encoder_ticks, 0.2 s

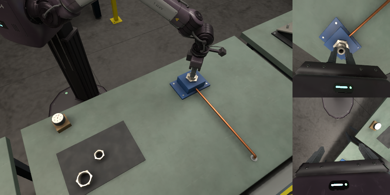R joints 147 8 -103 94 -84 56 172, 375 25 1197, 0 0 -100, 0 100 0, 110. L joints 17 126 -111 70 0 54 -10, -45 779 946, 0 0 -100, 100 3 0, 24. Torso joints 700. Base. Camera 598 789 1642, -52 -20 -83, -35 94 0
3719,2140,881,3116,1095,2683,4009,110,2242,3483,787,2848,2053,2659,1933,24,700,0,0,2048

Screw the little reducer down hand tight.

3719,2141,881,3117,1095,2682,4010,110,2192,3470,761,2846,2175,2656,1725,0,700,0,0,2048
